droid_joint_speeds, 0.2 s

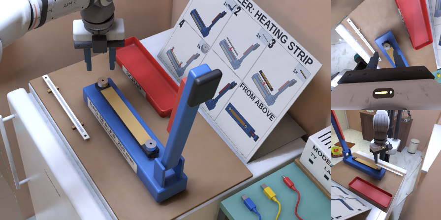R joints -19 28 83 0 68 144, 609 191 159, 0 0 -100, 82 -57 0, 42. Torso joints 430. Base. Camera 73 -575 1077, 46 46 -76, 75 -66 6

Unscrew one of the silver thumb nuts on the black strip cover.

[0.00, 0.14, 0.09, 0.00, -0.23, 0.00, 0.62, 0.000, 0.000, 0.000, 0.00]
